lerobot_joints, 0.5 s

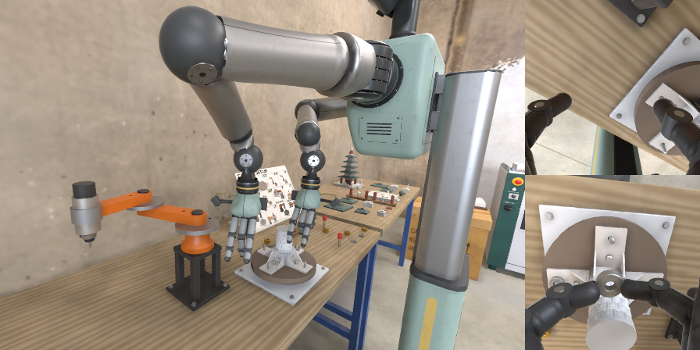R joints 82 -16 -112 109 -69 -15 113, 230 132 167, -2 8 -100, -18 98 8, 16, tips 0 -19 129, 23 86 142, 0 14 131, -23 78 145. L joints 93 74 -124 135 -66 -21 -92, 304 331 180, 0 0 -100, 52 -85 0, 74, tips 0 47 145, 23 -101 131, 0 -45 146, -23 -101 131. Torso joints 880. Base. Camera -128 801 496, 62 -76 -19, -77 -64 4
{"right_j1.pos": 82.1, "right_j2.pos": -15.6, "right_j3.pos": -111.8, "right_j4.pos": 109.0, "right_j5.pos": -69.2, "right_j6.pos": -15.1, "right_j7.pos": 112.8, "right_grip.pos": 13, "right_thumb_x.pos": 0.0, "right_thumb_y.pos": -19.4, "right_thumb_z.pos": 128.9, "right_index_x.pos": 23.0, "right_index_y.pos": 86.0, "right_index_z.pos": 142.0, "right_middle_x.pos": 0.0, "right_middle_y.pos": 14.1, "right_middle_z.pos": 130.9, "right_ring_x.pos": -23.0, "right_ring_y.pos": 77.5, "right_ring_z.pos": 145.0, "left_j1.pos": 93.0, "left_j2.pos": 74.1, "left_j3.pos": -124.2, "left_j4.pos": 135.0, "left_j5.pos": -66.2, "left_j6.pos": -21.1, "left_j7.pos": -92.4, "left_grip.pos": 58, "left_thumb_x.pos": 0.0, "left_thumb_y.pos": 46.6, "left_thumb_z.pos": 144.8, "left_index_x.pos": 23.0, "left_index_y.pos": -100.7, "left_index_z.pos": 130.9, "left_middle_x.pos": 0.0, "left_middle_y.pos": -44.7, "left_middle_z.pos": 146.3, "left_ring_x.pos": -23.0, "left_ring_y.pos": -100.6, "left_ring_z.pos": 131.0, "t1.pos": 880.5, "forward.pos": 0.0, "left.pos": 0.0, "turn_left.pos": 0.0}

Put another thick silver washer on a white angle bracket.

{"right_j1.pos": 69.5, "right_j2.pos": -15.9, "right_j3.pos": -116.6, "right_j4.pos": 98.5, "right_j5.pos": -67.1, "right_j6.pos": -23.5, "right_j7.pos": 103.3, "right_grip.pos": 1, "right_thumb_x.pos": 0.0, "right_thumb_y.pos": -9.9, "right_thumb_z.pos": 123.4, "right_index_x.pos": 23.0, "right_index_y.pos": 89.2, "right_index_z.pos": 139.8, "right_middle_x.pos": 0.0, "right_middle_y.pos": -0.9, "right_middle_z.pos": 121.9, "right_ring_x.pos": -23.0, "right_ring_y.pos": 77.6, "right_ring_z.pos": 144.9, "left_j1.pos": 93.0, "left_j2.pos": 74.1, "left_j3.pos": -124.2, "left_j4.pos": 135.0, "left_j5.pos": -66.1, "left_j6.pos": -21.2, "left_j7.pos": -92.5, "left_grip.pos": 59, "left_thumb_x.pos": 0.0, "left_thumb_y.pos": 47.0, "left_thumb_z.pos": 144.8, "left_index_x.pos": 23.0, "left_index_y.pos": -103.6, "left_index_z.pos": 128.0, "left_middle_x.pos": 0.0, "left_middle_y.pos": -44.1, "left_middle_z.pos": 146.3, "left_ring_x.pos": -23.0, "left_ring_y.pos": -102.8, "left_ring_z.pos": 128.9, "t1.pos": 880.6, "forward.pos": 0.0, "left.pos": -0.1, "turn_left.pos": 0.0}
